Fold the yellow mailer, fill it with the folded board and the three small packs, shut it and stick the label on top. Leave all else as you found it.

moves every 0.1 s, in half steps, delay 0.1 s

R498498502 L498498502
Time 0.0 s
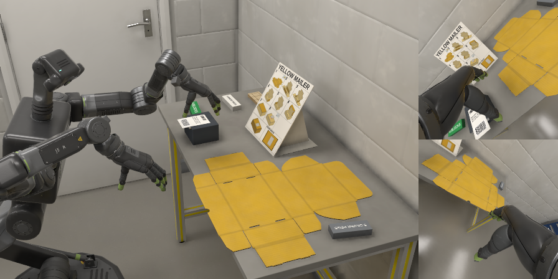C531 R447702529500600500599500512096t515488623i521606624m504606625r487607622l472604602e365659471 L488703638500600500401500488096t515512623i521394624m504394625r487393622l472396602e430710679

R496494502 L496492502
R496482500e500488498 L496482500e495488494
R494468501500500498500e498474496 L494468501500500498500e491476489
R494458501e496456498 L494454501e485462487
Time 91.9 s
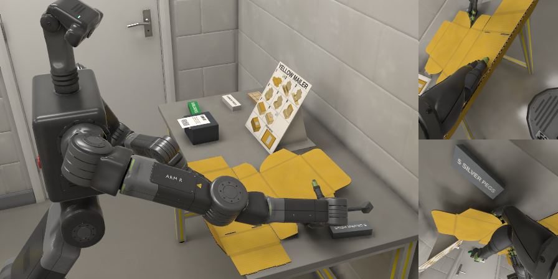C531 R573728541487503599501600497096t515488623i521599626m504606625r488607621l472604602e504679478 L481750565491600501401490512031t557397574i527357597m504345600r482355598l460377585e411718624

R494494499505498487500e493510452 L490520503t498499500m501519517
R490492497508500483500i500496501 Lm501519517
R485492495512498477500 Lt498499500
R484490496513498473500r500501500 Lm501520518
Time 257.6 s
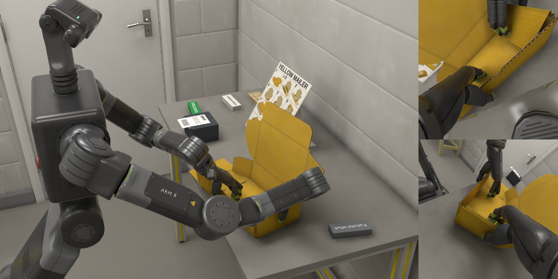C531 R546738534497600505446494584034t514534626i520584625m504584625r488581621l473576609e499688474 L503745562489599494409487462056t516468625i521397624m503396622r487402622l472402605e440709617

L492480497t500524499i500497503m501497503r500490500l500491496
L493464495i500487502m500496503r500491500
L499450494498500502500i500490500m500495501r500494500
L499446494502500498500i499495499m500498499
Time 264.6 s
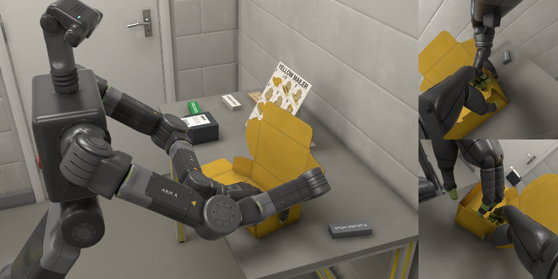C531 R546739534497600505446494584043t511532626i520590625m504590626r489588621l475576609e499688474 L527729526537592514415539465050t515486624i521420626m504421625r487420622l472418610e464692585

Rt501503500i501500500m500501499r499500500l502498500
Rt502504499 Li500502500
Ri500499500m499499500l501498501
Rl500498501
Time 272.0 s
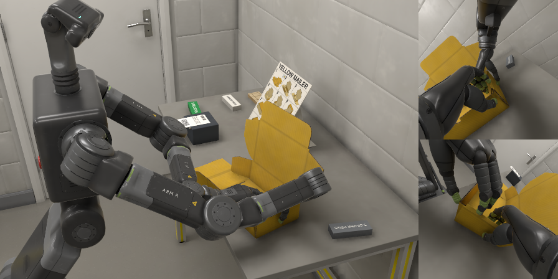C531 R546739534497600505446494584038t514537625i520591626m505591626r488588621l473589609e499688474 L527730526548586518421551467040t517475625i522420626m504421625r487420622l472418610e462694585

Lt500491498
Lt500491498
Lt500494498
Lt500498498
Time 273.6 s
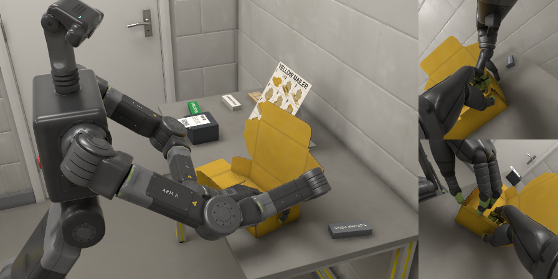C531 R546739534497600505446494584042t514536624i520593624m504592624r488589621l473589609e499688474 L527730526548586518421551467035t515471624i522420626m504421625r487420622l472418610e462694585

Rt502511496m501499501r499500500 Lt501494498
Rt503515495i500499501m501499502r499499500 Lt502492498
Rt504517494 Lt502491499
Rt504517494i500498501m501497502r500498501 Lt501493500
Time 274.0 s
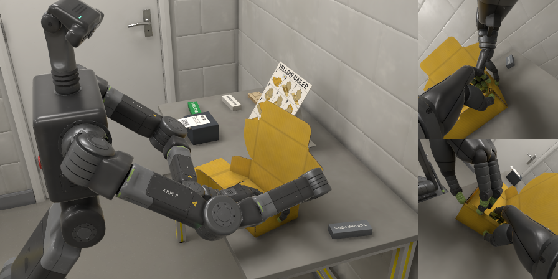C531 R546739534497600505446494584034t515543622i520593625m505593626r488590621l473589609e499688474 L527730526548586518421551467030t516465622i522420626m504421625r487420622l472418610e462694585

R494496501t504514494i500497501m501496501r501497501 Lt501497501
R492494503 Lt500503502
Lt499509502
Lt498513502
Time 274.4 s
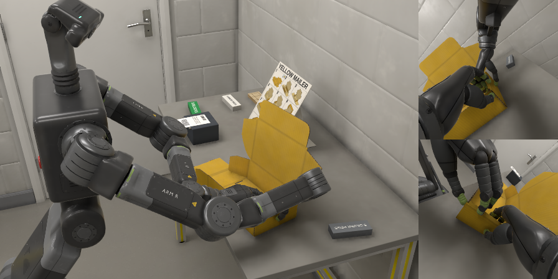C531 R546739534497600505446494584031t515546622i520592626m506593627r488590622l473589609e499688474 L526730526548586518421551467028t516464624i522421626m504422625r487420622l472418610e462694585

Lt498514501
hold
Lt500500499
Rt503510496i501495500m498494499r499494500 Lt501493499
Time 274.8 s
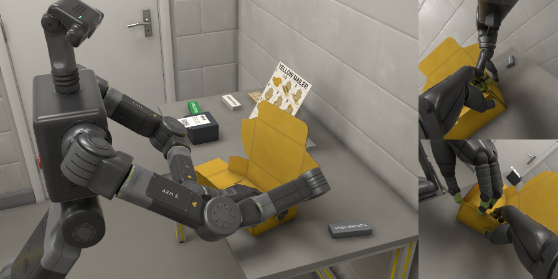C531 R546739534497600505446494584031t516546622i520592626m506593627r489590622l473589609e499688474 L526730527548586518421551466043t514479625i522421626m504422625r487420622l472418610e462694585

Rt504513494i501488501m498487499r499487500 Lt501490499
Rt505516493 Lt502485499
Rt506519491 Lt503482497
Rt505523490r500493499 Lt503482496
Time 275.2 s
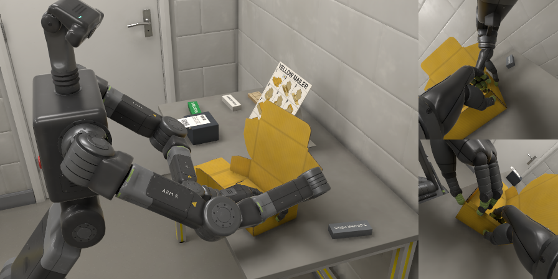C531 R546739534497600505446494584028t516544623i521587627m504587627r487584623l473589609e499688474 L526730526548586518421551467032t515468624i522421626m504421625r487420622l472418610e462694585

Rt505523490
Ri499493500m501494499 Lt501495497
Lt500504499
hold
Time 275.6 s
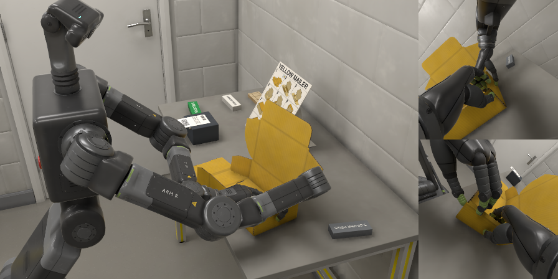C531 R546738534497600505446494584027t517545623i521587627m504587627r487584622l473589609e499688474 L526730526548586518421551467027t517462623i522420626m504420626r487420622l472418610e462695585

Lt499509502
Lt498511503
Lt498510503
hold
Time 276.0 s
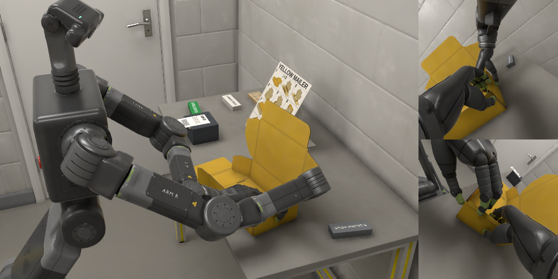C531 R546739534497600505445494584027t517545623i521587627m505587627r487584622l473589609e499688474 L526730527548586518421551466038t515474625i522420626m504422625r487420622l472418610e462695585

Lt500497500
Lt501490498
R496498502 Lt501489498
R496504502 Lt501490497
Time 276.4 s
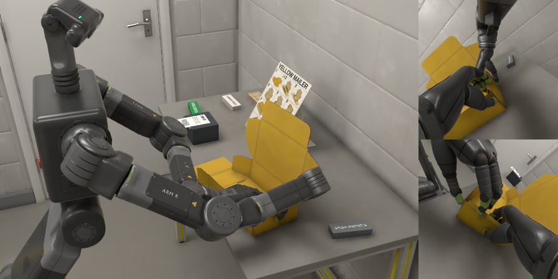C531 R546739534497600505445494584027t517545623i521587627m505587627r487584622l473589609e499688474 L526730527548586518421551466037t515473625i522420626m504422625r487420622l472418610e462695585

R496508502 Lt501492497
R496512502
R498514502
Lt501496498
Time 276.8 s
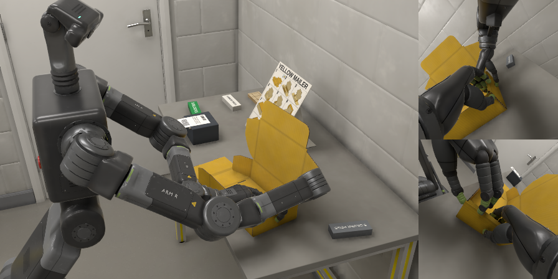C531 R546739534497600506445494584026t518546623i521587627m505587627r487583622l473589609e499688474 L526730526548586518421551466031t516467623i522420626m504421625r487420622l472418610e462695585

R496512502
hold
hold
L496488500t500503502
L492478501t500501501e496506500
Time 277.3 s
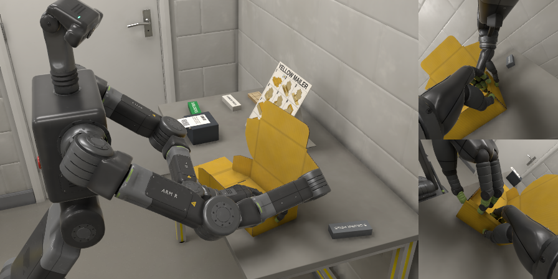C531 R546739534497600506445493583026t518546623i521587627m505587626r488583622l473589609e499688475 L526730526548586518421551467030t516466622i522420626m504421625r487420622l472418610e462695585

L484464505498500500500t500500499i500499500m500499500r500499500l500499500e491512507
L477458514494500503500t500501499i500498500m499498500r500498500l500498500
R496512498t497504497 L469452537487502507500t499515501i500493500m500493500r500493500l501495500
Rt496501498 L464454564479502510500t499523502i499488500m500488500r500488500l501491498
